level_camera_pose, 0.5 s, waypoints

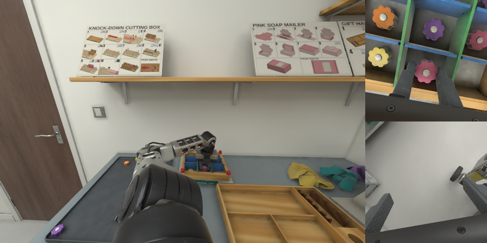R 279 196 -337, -26 88 -39, -84 0 55, 110. L 128 468 587, 1 97 22, 100 0 -7, 32. Base. Head 80 18. Camera 538, 0 31 95, 100 0 0
R570549166474588461416500555110 L532617397501597522600500493032 B500500500 E500500

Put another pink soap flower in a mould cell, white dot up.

L532623397502597522600500493029
